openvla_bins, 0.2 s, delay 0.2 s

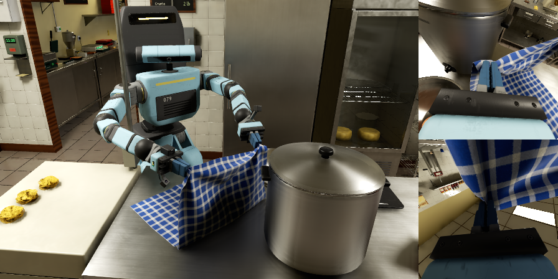R -75 92 940, 79 33 -52, 60 -24 76, 2. L 185 15 1185, 22 64 -73, -97 10 -21, 3. Camera 757, 0 -92 -40

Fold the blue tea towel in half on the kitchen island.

118 136 147 114 102 155 0 119 136 143 144 117 131 11
